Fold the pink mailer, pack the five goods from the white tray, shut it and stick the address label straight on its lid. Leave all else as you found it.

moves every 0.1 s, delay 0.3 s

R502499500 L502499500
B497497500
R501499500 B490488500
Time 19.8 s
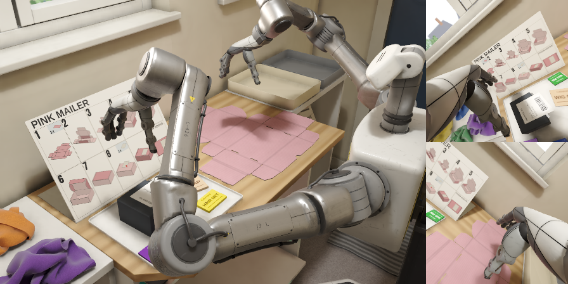C532 R522635565500600500416500554104t509490633i525612635m507613635r489613631e600613611 L455633466500600499585500447104t509510633i525388635m507387635r489387631e489640385

B481476500
B472466500
B466459500
B464456501
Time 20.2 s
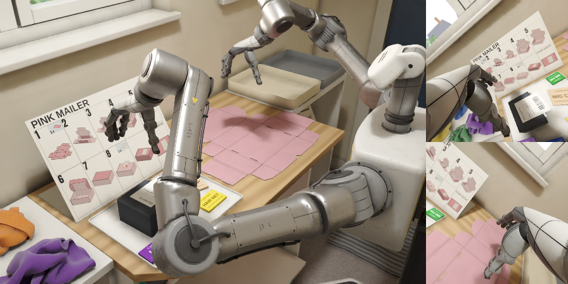C532 R528635567501600500416501554104t509490633i525612635m507613635r489613631e606613614 L461634467501600500585499447104t509510633i525388635m507387635r489387631e495639387

B465457501
B468461500
B474469500
B483480500
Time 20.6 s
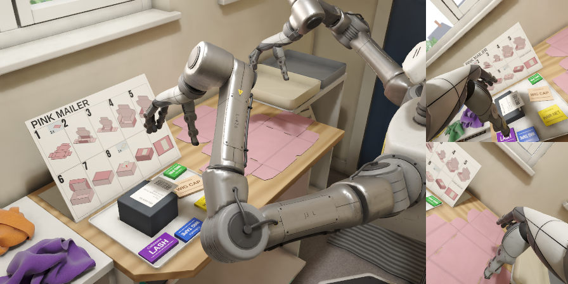C532 R551635574500600500416500554104t509490633i525612635m507613635r489613631e628613621 L485633475500600499585500447104t509510633i525388635m507387635r489387631e518639394

B493491500
hold
hold
L501499499
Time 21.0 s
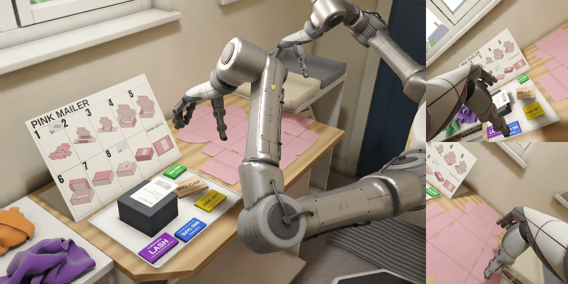C532 R563635578500600499416500554104t509490633i525612635m507613635r489613631e640613624 L497633479500600499585500447104t509510633i525388635m507387635r489387631e529640398

hold
hold
hold
hold
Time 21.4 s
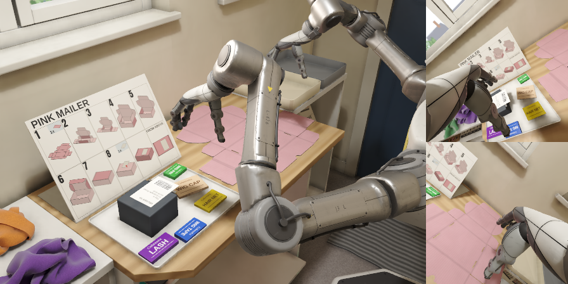C532 R563635578500600500416500554104t509490633i525612635m507613635r489613631e640613624 L496633478500600500585500447104t509510633i525388635m507387635r489387631e529640398

hold
hold
hold
Ri499500500m500493500r500499500
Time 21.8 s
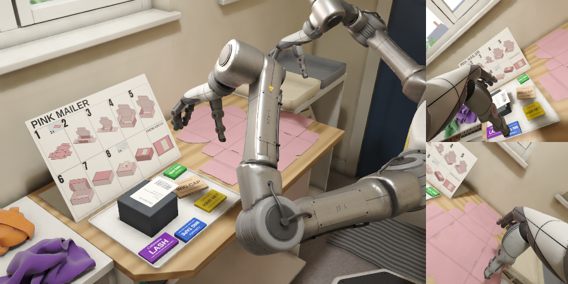C532 R562635578500600500416500554104t509490633i525612635m507613635r489613631e640613624 L496633478500600500585500447104t509510633i525388635m507387635r489387631e529640398

Ri496500500m499472494r499479500
Ri493500500m499447474r499445485
Ri493500499m500447452r500438458
Rm501470459r501460444
Ri498502499m501490475r502487459
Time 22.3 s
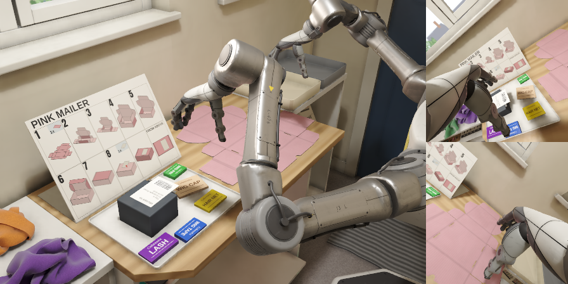C532 R562635578500600500416500554089t509490633i521612635m506578626r488583629e640613624 L496633478500600500585500447104t509510633i525388635m507387635r489387631e529640398

Rr501499483
Rm500499495r501500495
Rt501504501i499500500r500500499 L502499501t500498500i500502500m500502500r500502500
R502502499t501507501i500496500 L504502505500503501500t501495501i500505501m500505500r500505500e499500502
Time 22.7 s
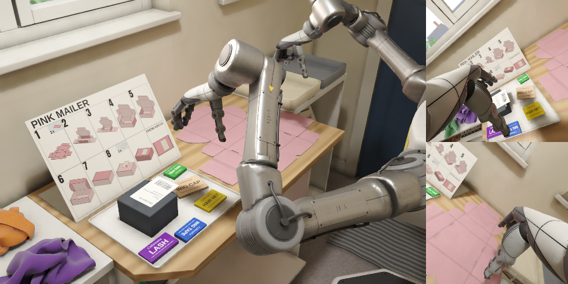C532 R562635578500600500416500554072t509490633i516609635m506547582r489543573e640613624 L496633478500600500585500447104t509510633i525388635m507387635r489387631e529640398

R503506498501500501500t501509500i500493500e504498501 L507504510500506501500t501492500i500508500m500508500r500508500e500499500
R505509497501501502500t501510500i500491500 L510507515500509502500t501491500i500509500m500510500r500510500e501498499
R506511497501501502500t501510500i500491500e506498501 L512510520500512503500t502490500i500509500m500510500r500510500
R507513496501501502500t502510497i500490497 L514512524500514503500t502490500i500509500m500511500r500510500
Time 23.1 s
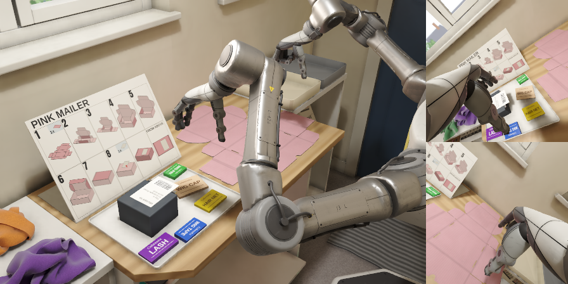C532 R562636577500600500416500554062t510497634i516604636m506547580r489543571e640612624 L497634481500600499582500443095t510504634i525394636m506393635r489392631e530639398

R507516495501501502500t502510493i500490493 L515514528500516503500t502490500i500510500m500511500r500510500
R507517494502501502500t502510490i500491490 L515514530500517503500t501495500i500510500m500510500r500510500
R507517493502501502500t502509491i500491491 L515514530501516503500t500490500i500505500m500502500r500506500
R508517493502501503500t501506497i500500501 L515514529501516503500t500499500i500501500m500501500r500501500
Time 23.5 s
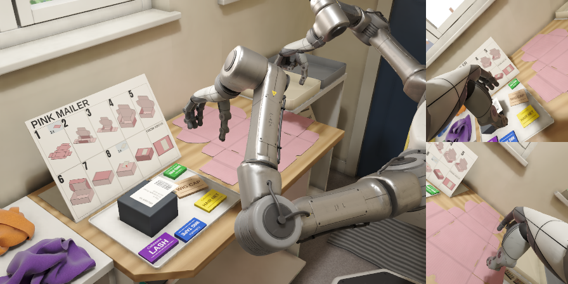C532 R565642576497600502417496555041t512511631i516590632m506547580r489543571e642613625 L502640491495600499569503428068t512491634i525407636m506407635r489406631e528642401

R508517493t500507500i501494500m500500499r500500499 L515514528500517503500t500498500i500502500m500502500r500501500
R508517494501501502500t499496502i500499498m500500501r500500499 L515514529500517503500t500492499i500506499m500504499
R507517494502501503500t500498498i500498496m500500501r500500501 L514514529501517503500t501477497i499513499m500507499
R507516494502501503500t500500498i500499499r500500501 L513514528501517503500t500499500i500501500m500501500r500501500
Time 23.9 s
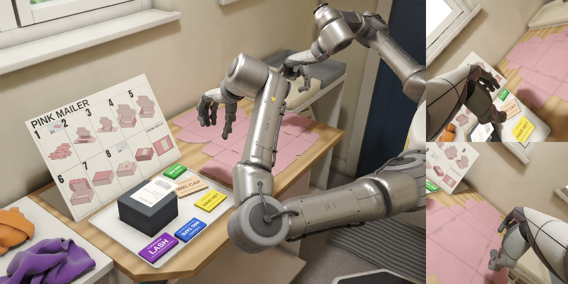C532 R567650573493600505418491556028t515521624i516583627m506547580r489543571e642615626 L507646504490600501549505413059t512487634i525412636m506411635r489411631e524648408

R507516493502501502500t501503498 L514514527500516503500t498509501i500495501m500498501
R507516494502501502500t500502500i501497499m500500499 L515513528500516503500
R508516495502501502500t501512498i502487496m500500497r500500497 L516514528501517503500
R507517495501501502500t500499500i500500499m501500500r500500499 L516514528501517503500
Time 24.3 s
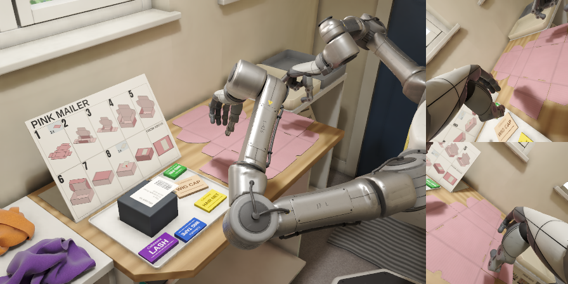C532 R570658570489599508419486557026t515521622i517579624m506547581r489543572e640617626 L513654518486599504522507403052t513482634i524415636m506414635r489413631e521653417

R506517494501501502500t500499500i499503501m500500501 L516515528500516503500
R507516493502501502500i499506502r500500501e494499497 L515514529500516503500
R507516494502501503500r500500501e496492496 L515513528501517504500
R508516494502501503500 L515513528501517504500
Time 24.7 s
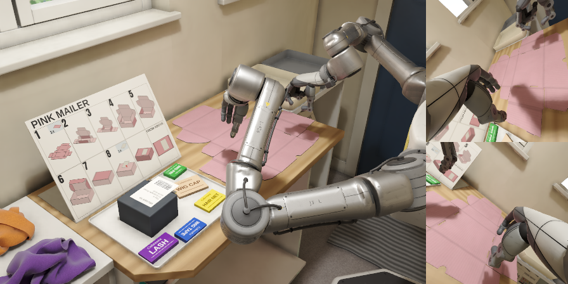C532 R572665568486599510420483558022t515523622i517576623m507547580r489543570e638620626 L518659529483598507500508400055t513485634i524414636m506413635r489413631e519659427

R508516494502501502500 L515513528500516503500
R507518494502500502500e490501495 L515514528500516503500
R506518494501501502500e490494493 L515515528501516503500
R507517493501501502500e489491491 L516521528501515503500
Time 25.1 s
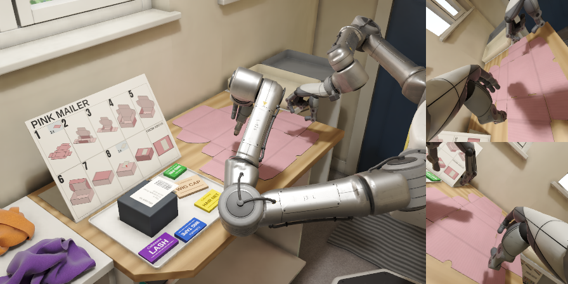C532 R575672566482598513422478559024t515523622i517578624m506547580r489543571e634619624 L524666542480597512475507403055t513485634i524414636m506413635r489413631e519663438

R508517493502501502500e487492490 L517527528501513502500
R507517494502501503500e485493488 L516534524500508501500
R507516494502501503500e484493487 L513537519500503501500
R506513494e485496488 L511533513
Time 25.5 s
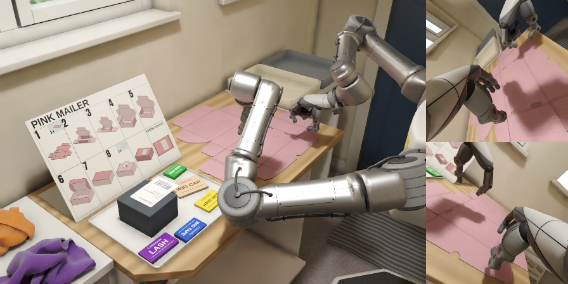C532 R577680564479597516424474559024t515523622i517578624m506547580r489543571e629615620 L530675554480597517454506411055t513485634i524414636m506413635r489413631e520668449

R505510495501501501500e487498490 L509527509
R504508496501501501500e490498492 L507519508
R503506497e493497493 L504514505
R502502499501500500500 L502506503
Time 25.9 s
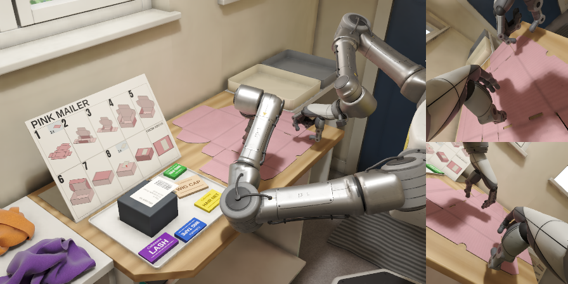C532 R579687562476595518425470560024t515523622i517578624m506547580r489543571e623613614 L535689561480596517451505413055t513485634i524414636m506413635r489413631e522677454

hold
hold
hold
L501499499
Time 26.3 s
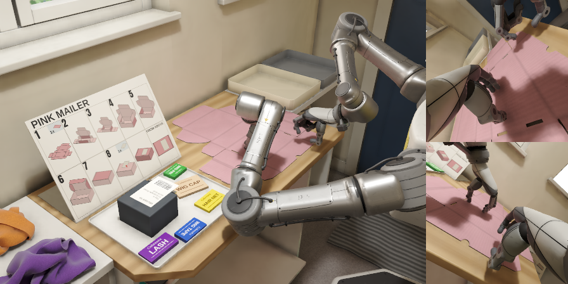C532 R580688561476595519426469559024t515523622i517578624m506547580r489543571e621612612 L536693563480596517451505413055t513485634i524414636m506413635r489413631e523679455

hold
L502498499
R501499499
hold
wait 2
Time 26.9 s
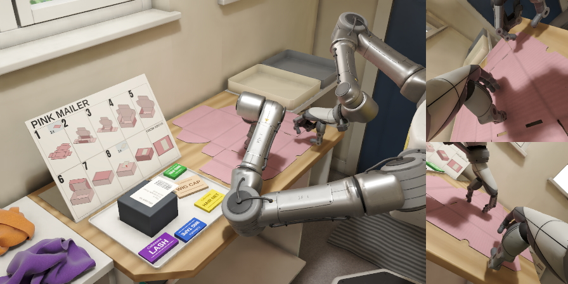C532 R580688561476595519426469559024t515523622i517578624m506547580r489543571e621612612 L536693563480596517451505413055t513485634i524414636m506413635r489413631e523679454

L501501499
L501504499
L501505499
L501505499
L500505500
L500505500
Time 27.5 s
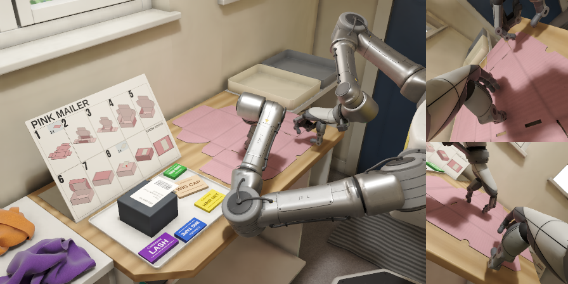C532 R580688561476595519426469559024t515523622i517578624m506547580r489543571e620612612 L536694563480596517452505413055t513485634i524414636m506413635r489413631e523680454

L501499500
hold
hold
hold
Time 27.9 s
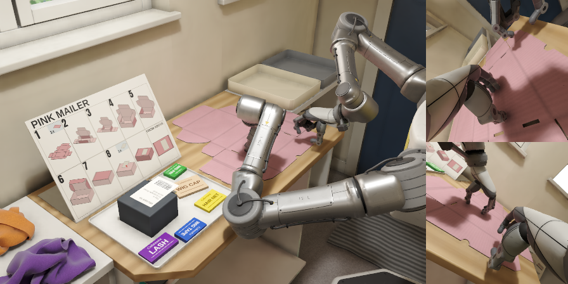C532 R580688561476595519426469559024t515523622i517578624m506547580r489543571e620612612 L536695563479596517452505413056t513485634i524414636m506413635r489413631e524680454

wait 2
L500500499
L500502500t500499500
L500504500
L500505500
hold
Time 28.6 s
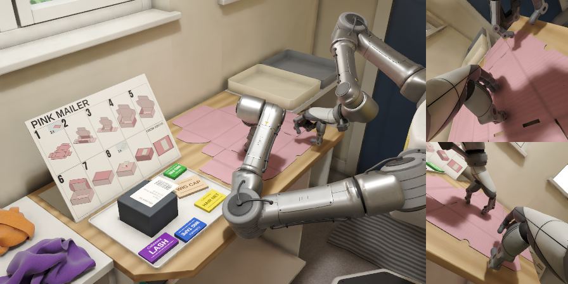C532 R580688561476595519426469559024t515523622i517578624m506547580r489543571e620612612 L536695563479596517452505413055t513485634i524414636m506413635r489413631e524681454

hold
Li501499499
hold
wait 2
Li500500501
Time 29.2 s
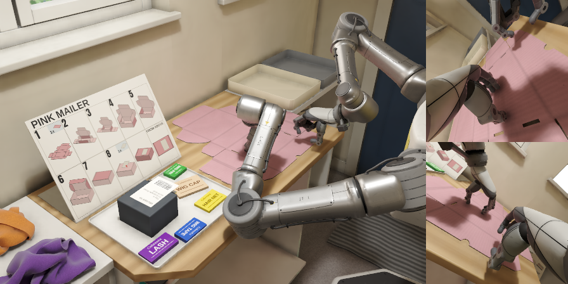C532 R580688561476595519426469559024t515523622i517578624m506547580r489543571e621612612 L536695563479596517452505413056t513485634i525413635m506413635r489413631e524680454

hold
hold
hold
R501501500
R501504499e498497497
